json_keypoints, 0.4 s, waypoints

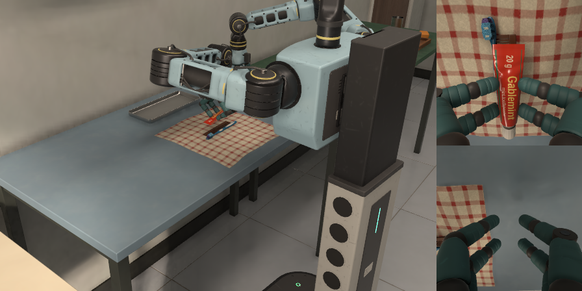R 527 -187 91, 0 0 -100, 6 -100 0, 24, tips 19 -20 131, 19 20 131, -19 20 131, -19 -19 131. L 436 8 39, 0 1 -100, 100 6 0, 19, tips 19 17 108, 19 -18 108, -19 -18 109, -19 18 109. Base. Camera -588 1058 715, 62 -63 -47, -72 -70 0
{"right": {"points": [527.3, -186.5, 211.4, 526.0, -165.2, 91.3, 528.6, -208.8, 91.5], "thumb": [18.6, -20.0, 131.2], "index": [18.6, 19.9, 131.0], "middle": [-18.6, 20.0, 131.0], "ring": [-18.6, -19.4, 131.0]}, "left": {"points": [436.7, 6.5, 159.1, 455.5, 9.2, 39.0, 416.9, 6.9, 39.1], "thumb": [18.6, 16.7, 108.3], "index": [18.6, -18.2, 108.4], "middle": [-18.6, -18.1, 108.9], "ring": [-18.6, 17.6, 108.6]}, "base": [0.0, 0.0, 0.000]}

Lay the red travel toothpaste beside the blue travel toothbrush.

{"right": {"points": [527.3, -185.9, 211.4, 526.0, -164.5, 91.3, 528.6, -208.5, 91.5], "thumb": [18.6, -20.2, 131.2], "index": [18.6, 20.3, 131.1], "middle": [-18.6, 20.3, 131.1], "ring": [-18.6, -19.8, 131.1]}, "left": {"points": [437.2, 5.3, 158.3, 449.1, 6.5, 38.3, 425.5, 4.9, 38.3], "thumb": [18.6, 14.6, 106.9], "index": [18.6, -15.1, 107.2], "middle": [-18.6, -13.1, 105.9], "ring": [-18.6, 13.0, 106.1]}, "base": [-0.1, 0.0, 0.000]}
